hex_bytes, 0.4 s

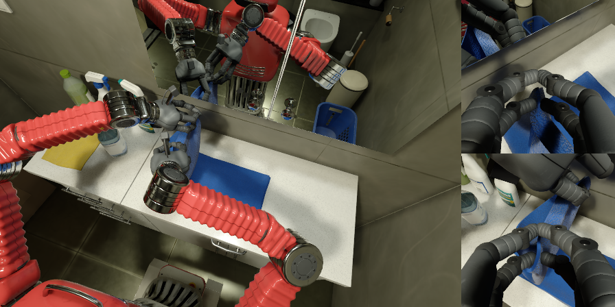R -139 604 343, -14 65 74, 98 0 19, 0, tips 18 -5 147, 18 5 148, -18 8 144, -18 -9 144. L -87 604 471, 64 63 43, 56 0 -83, 0, tips 18 4 147, 18 -5 148, -18 -9 145, -18 9 145. Camera 922, 4 87 49, 100 -5 0

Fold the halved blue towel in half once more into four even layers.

555ACF8F38017827FCFFF800800800800800800800800800800800800761A11B627FB75A800FEF800800800800800800800800800800800800
